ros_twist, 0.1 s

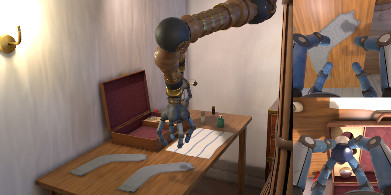R 567 -258 937, 0 0 -100, 80 60 0, 45, tips 0 -32 178, 31 0 179, 0 33 178, -33 0 178. L 406 302 929, 0 0 -100, -82 -58 0, 80, tips 0 50 179, 49 0 179, 0 -49 179, -49 0 179. Base. Camera -35 1590 1484, 40 -88 -25, -92 -40 -5

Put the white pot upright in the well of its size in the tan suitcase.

right_twist: {linear: {x: 0.038, y: 0.042, z: -0.122}, angular: {x: 0.00, y: 0.00, z: 0.00}}
right_gripper: {position: 0.030}
right_thumb: {thumb_x: 0.000, thumb_y: 0.000, thumb_z: 0.000}
right_index: {index_x: 0.000, index_y: 0.000, index_z: 0.000}
right_middle: {middle_x: 0.000, middle_y: 0.000, middle_z: 0.000}
right_ring: {ring_x: 0.000, ring_y: 0.000, ring_z: 0.000}
left_twist: {linear: {x: 0.000, y: 0.000, z: 0.000}, angular: {x: 0.00, y: 0.00, z: 0.00}}
left_gripper: {position: 0.079}
left_thumb: {thumb_x: 0.000, thumb_y: 0.000, thumb_z: 0.000}
left_index: {index_x: 0.000, index_y: 0.000, index_z: 0.000}
left_middle: {middle_x: 0.000, middle_y: 0.000, middle_z: 0.000}
left_ring: {ring_x: 0.000, ring_y: 0.000, ring_z: 0.000}
cmd_vel: {linear: {x: 0.000, y: 0.000}, angular: {z: 0.00}}
